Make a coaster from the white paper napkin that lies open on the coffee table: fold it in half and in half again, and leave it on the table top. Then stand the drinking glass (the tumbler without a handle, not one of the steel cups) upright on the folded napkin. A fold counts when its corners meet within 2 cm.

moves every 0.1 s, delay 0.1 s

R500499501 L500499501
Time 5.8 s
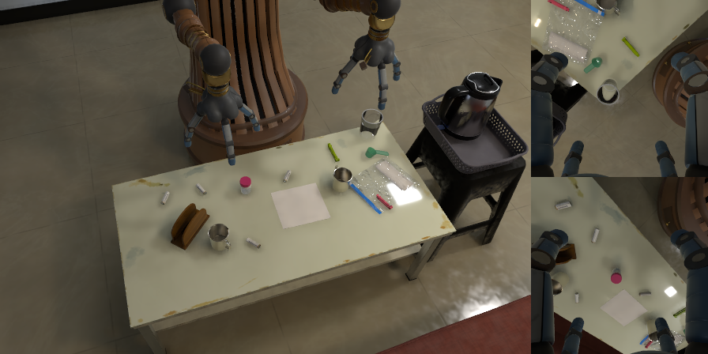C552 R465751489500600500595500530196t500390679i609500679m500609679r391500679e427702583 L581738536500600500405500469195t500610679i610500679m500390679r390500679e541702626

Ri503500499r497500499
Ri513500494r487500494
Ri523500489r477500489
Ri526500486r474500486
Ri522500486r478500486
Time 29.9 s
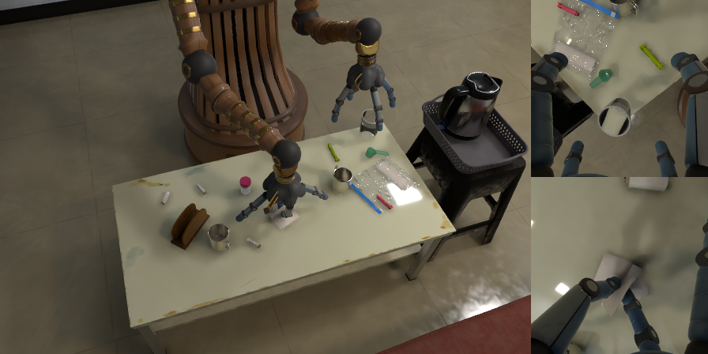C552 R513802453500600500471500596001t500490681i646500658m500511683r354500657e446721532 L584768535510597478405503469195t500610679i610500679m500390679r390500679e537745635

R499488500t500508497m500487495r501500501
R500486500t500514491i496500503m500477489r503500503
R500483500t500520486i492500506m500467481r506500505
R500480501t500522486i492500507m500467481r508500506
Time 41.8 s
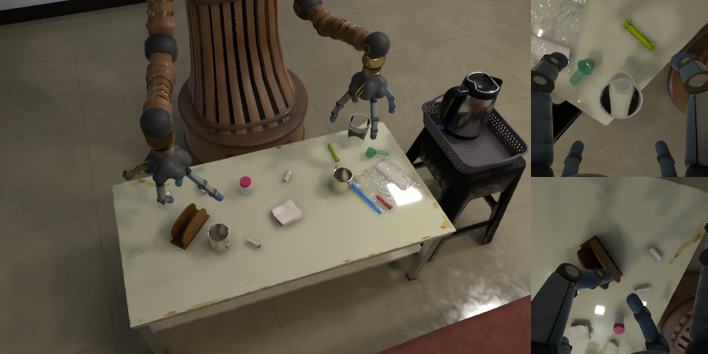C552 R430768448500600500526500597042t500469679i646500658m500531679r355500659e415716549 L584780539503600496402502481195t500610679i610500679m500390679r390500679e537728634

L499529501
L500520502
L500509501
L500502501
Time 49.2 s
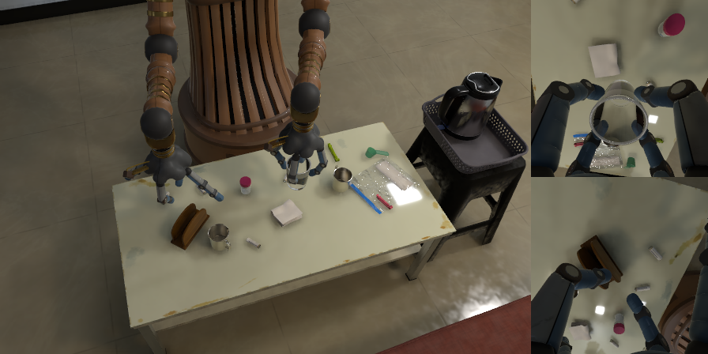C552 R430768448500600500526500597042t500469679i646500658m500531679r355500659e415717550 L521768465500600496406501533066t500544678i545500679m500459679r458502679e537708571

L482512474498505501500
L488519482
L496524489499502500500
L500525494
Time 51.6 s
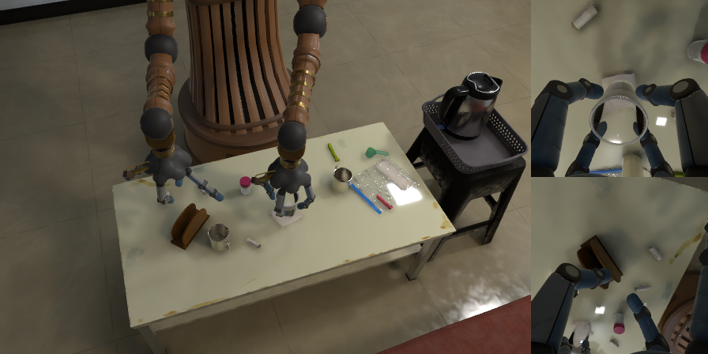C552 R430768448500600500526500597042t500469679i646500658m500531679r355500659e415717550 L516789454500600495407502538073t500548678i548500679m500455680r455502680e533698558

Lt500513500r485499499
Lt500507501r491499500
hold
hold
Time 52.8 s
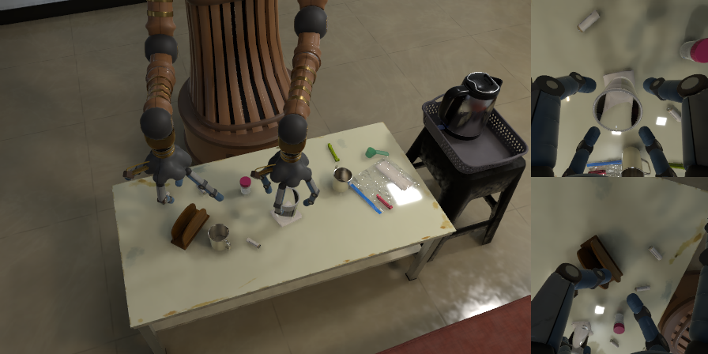C552 R430768448500600500526500597042t500469679i646500658m500531679r355500659e415716550 L516778454500600494408502538104t500562679i561500679m500438679r439500679e534701562

L510473517497500501500
L514480526496500501500
L517485531495499500500
L518487532495499500500
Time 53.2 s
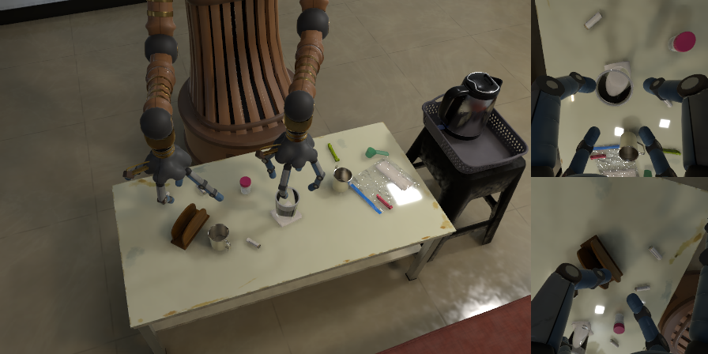C552 R430768448500600500526500597042t500469679i646500658m500531679r355500659e415717550 L521767462499599488407503538104t500562679i561500679m500438679r439500679e538711576

L517488529495500501500
L513491525496500501500
L509495516498500500500
L504498507
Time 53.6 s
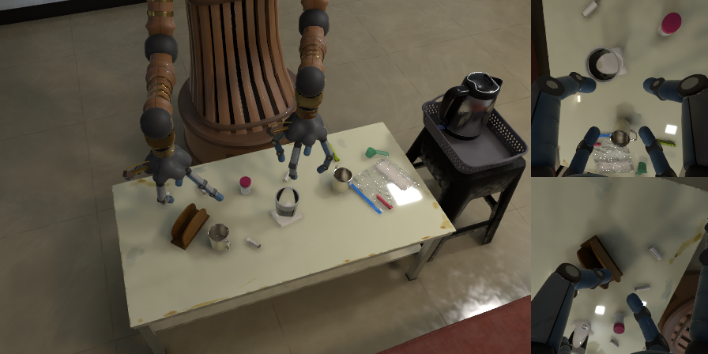C552 R430768448500600500526500597042t500469679i646500658m500531679r355500659e415716549 L527763473497598480407505537104t500562679i561500679m500438679r439500679e539718589

hold
R500499501 L500500501500500500500
hold
hold
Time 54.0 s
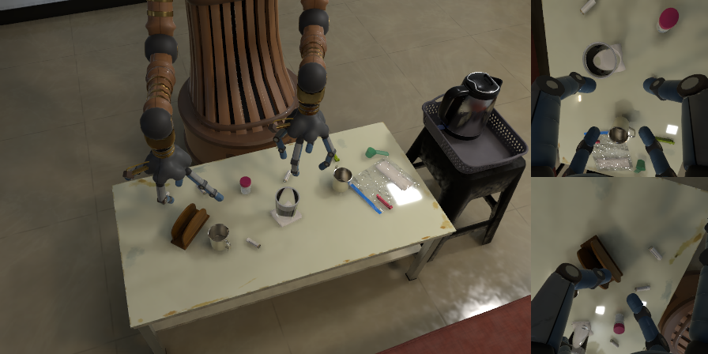C552 R430768448500600500526500597042t500469679i646500658m500531679r355500659e415717550 L528763474498598480407505537104t500562679i561500679m500438679r439500679e539718589

hold
hold
hold
hold
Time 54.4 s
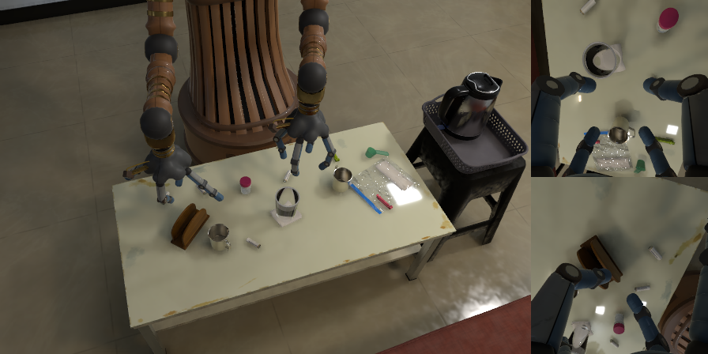C552 R430768448500600500526500597042t500469679i646500658m500531679r355500659e415717550 L528763474498598480407505537104t500562679i561500679m500438679r439500679e539718589

hold
hold
hold
hold
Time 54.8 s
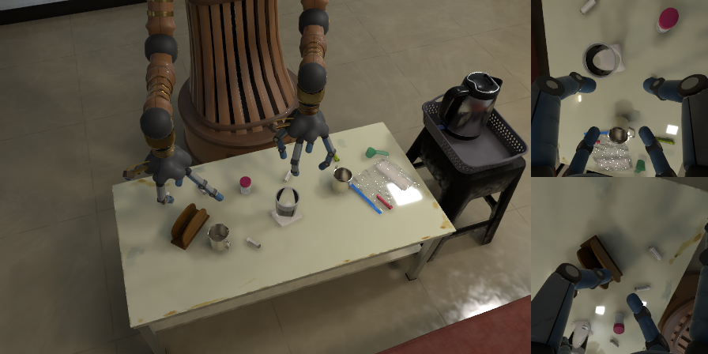C552 R430768448500600500526500597042t500469679i646500658m500531679r355500659e415717550 L528763474498598480407505537104t500562679i561500679m500438679r439500679e539718589

done
